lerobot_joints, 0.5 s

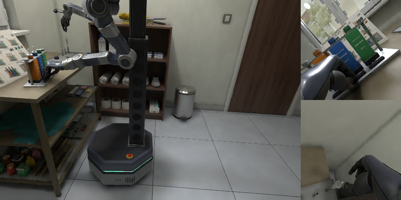R joints 60 72 -50 48 30 -67 28, 576 -654 981, 5 -7 -100, 64 -76 9, 12, tips 15 28 125, 15 66 126, 6 43 74, -10 40 66, -21 39 60. L joints 29 -28 -44 98 -86 -14 71, 438 51 790, 58 -2 -82, -82 2 -58, 0, tips 12 -48 121, 21 -48 125, 4 -53 127, -12 -47 121, -28 -49 110. Torso joints 577. Base. Camera -144 1173 1199, -5 -89 -45, -100 3 5
{"right_j1.pos": 59.6, "right_j2.pos": 71.9, "right_j3.pos": -50.2, "right_j4.pos": 48.0, "right_j5.pos": 29.8, "right_j6.pos": -66.5, "right_j7.pos": 28.0, "right_grip.pos": 13, "right_thumb_x.pos": 14.7, "right_thumb_y.pos": 27.7, "right_thumb_z.pos": 124.5, "right_index_x.pos": 15.3, "right_index_y.pos": 66.3, "right_index_z.pos": 125.8, "right_middle_x.pos": 6.0, "right_middle_y.pos": 43.4, "right_middle_z.pos": 74.3, "right_ring_x.pos": -9.6, "right_ring_y.pos": 40.2, "right_ring_z.pos": 65.7, "right_little_x.pos": -21.3, "right_little_y.pos": 38.8, "right_little_z.pos": 59.8, "left_j1.pos": 29.3, "left_j2.pos": -28.3, "left_j3.pos": -44.0, "left_j4.pos": 98.0, "left_j5.pos": -86.2, "left_j6.pos": -14.4, "left_j7.pos": 70.5, "left_grip.pos": 0, "left_thumb_x.pos": 11.5, "left_thumb_y.pos": -48.4, "left_thumb_z.pos": 121.5, "left_index_x.pos": 21.1, "left_index_y.pos": -48.1, "left_index_z.pos": 124.9, "left_middle_x.pos": 3.6, "left_middle_y.pos": -53.1, "left_middle_z.pos": 127.2, "left_ring_x.pos": -12.3, "left_ring_y.pos": -46.7, "left_ring_z.pos": 120.7, "left_little_x.pos": -28.0, "left_little_y.pos": -49.3, "left_little_z.pos": 109.5, "t1.pos": 577.3, "forward.pos": 0.0, "left.pos": 0.0, "turn_left.pos": 0.0}

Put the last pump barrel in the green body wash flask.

{"right_j1.pos": 59.9, "right_j2.pos": 67.2, "right_j3.pos": -50.8, "right_j4.pos": 47.2, "right_j5.pos": 27.4, "right_j6.pos": -61.7, "right_j7.pos": 28.5, "right_grip.pos": 13, "right_thumb_x.pos": 14.5, "right_thumb_y.pos": 27.7, "right_thumb_z.pos": 124.5, "right_index_x.pos": 15.1, "right_index_y.pos": 65.9, "right_index_z.pos": 125.7, "right_middle_x.pos": 5.9, "right_middle_y.pos": 43.6, "right_middle_z.pos": 74.6, "right_ring_x.pos": -9.7, "right_ring_y.pos": 40.1, "right_ring_z.pos": 65.6, "right_little_x.pos": -21.1, "right_little_y.pos": 38.8, "right_little_z.pos": 59.9, "left_j1.pos": 29.3, "left_j2.pos": -28.3, "left_j3.pos": -43.9, "left_j4.pos": 97.6, "left_j5.pos": -86.1, "left_j6.pos": -14.4, "left_j7.pos": 70.5, "left_grip.pos": 0, "left_thumb_x.pos": 15.5, "left_thumb_y.pos": -47.1, "left_thumb_z.pos": 122.3, "left_index_x.pos": 20.9, "left_index_y.pos": -43.4, "left_index_z.pos": 123.7, "left_middle_x.pos": 4.0, "left_middle_y.pos": -46.9, "left_middle_z.pos": 124.2, "left_ring_x.pos": -12.3, "left_ring_y.pos": -46.8, "left_ring_z.pos": 120.7, "left_little_x.pos": -28.0, "left_little_y.pos": -49.2, "left_little_z.pos": 109.5, "t1.pos": 577.0, "forward.pos": 0.0, "left.pos": -0.1, "turn_left.pos": 0.0}
